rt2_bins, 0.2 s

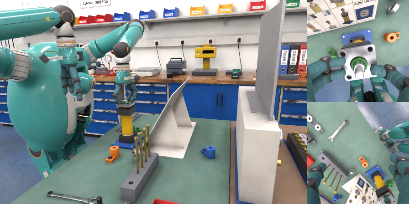R 322 -274 307, 0 0 -100, -81 59 0, 123, tips 0 -71 146, 12 69 147, -12 69 147. L 369 4 197, 0 0 -100, -25 -97 0, 41, tips 0 30 129, 12 -28 130, -12 -28 130. Base. Camera 816 -850 457, -33 91 -26, 94 33 -4

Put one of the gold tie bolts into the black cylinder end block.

0 128 128 128 128 128 128 0 128 127 128 128 130 128 128 130 128 128 128 128 128 128 128 172 128 128 128 128 128 128 128 128 128 128 128 128
